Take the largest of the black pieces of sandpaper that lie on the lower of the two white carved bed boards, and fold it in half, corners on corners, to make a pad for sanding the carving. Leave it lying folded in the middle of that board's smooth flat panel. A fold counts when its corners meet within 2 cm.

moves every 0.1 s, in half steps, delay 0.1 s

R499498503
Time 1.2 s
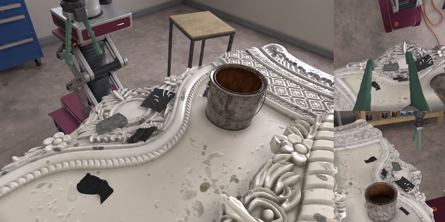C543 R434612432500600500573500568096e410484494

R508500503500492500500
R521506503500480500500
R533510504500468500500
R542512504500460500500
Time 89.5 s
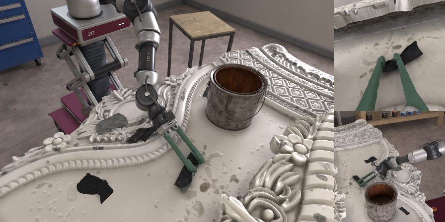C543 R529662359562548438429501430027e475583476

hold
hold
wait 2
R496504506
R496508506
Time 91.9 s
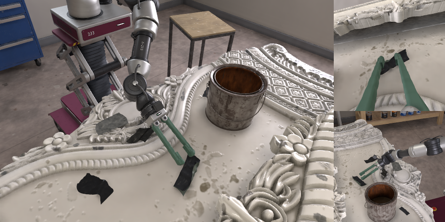C543 R520652358561549438429500430034e477574477

R498498505500500500495
hold
hold
R497498504
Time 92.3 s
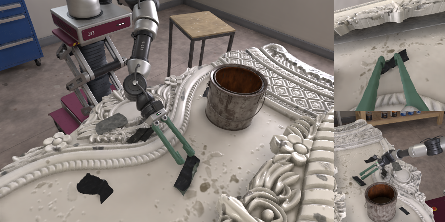C543 R520652358561549438429500430029e477574477

hold
R497496504e485528483
Re487528487
Re488530486
hold
Re489534487
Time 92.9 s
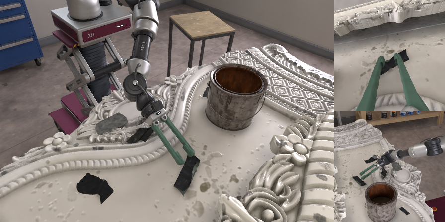C543 R520652358561549438429500430029e477575477

hold
Re489536487
Re489528487
R497500504e486532485
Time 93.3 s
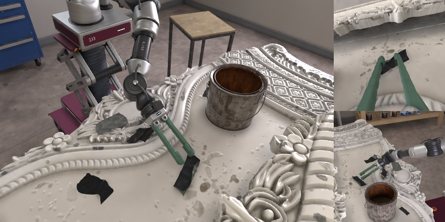C543 R520651358561549438429500430029e478575478

Re487534487
Re490540489
Re491538491
Re490538489
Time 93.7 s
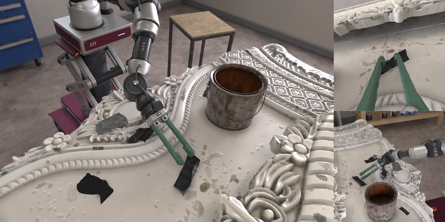C543 R520652358561549438429500430029e478578479

Re490538489
R497498504e490538489
Re490538489
Re490540489
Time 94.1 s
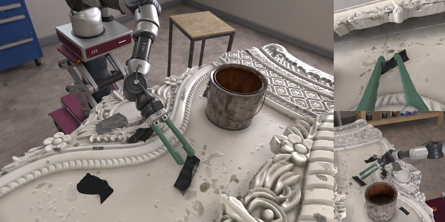C543 R520651358561549438429500430029e478580480

Re490540489
Re490538489
hold
Re492532484
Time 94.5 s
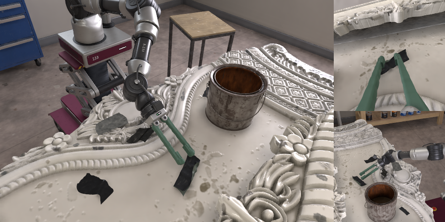C543 R520652358561549438429500430029e478583481

hold
R497504504
hold
hold
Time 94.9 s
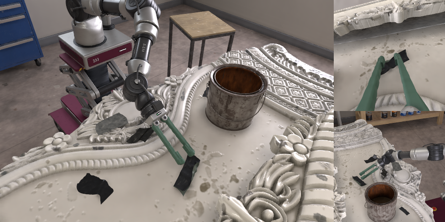C543 R520651358561549438429500430029e478583481

hold
R492500479499504498483
R488498457499506498500
R484500445499508498500
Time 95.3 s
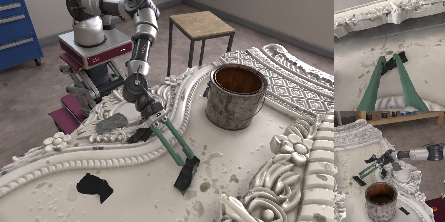C543 R519652353560549437427500431012e476585478

R485498447499508498488
R493504445499510498500
R499510445497514499500
R503512461
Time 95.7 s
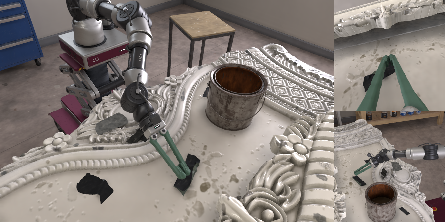C543 R518653340555548432422500437000e468593470

R501510484
R497506499499502498500
hold
hold
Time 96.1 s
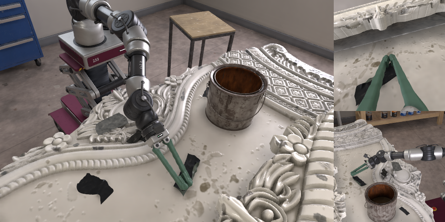C543 R519654336554548431421500439000e466597467

hold
R493500508
R496502506
R497506504497498499500
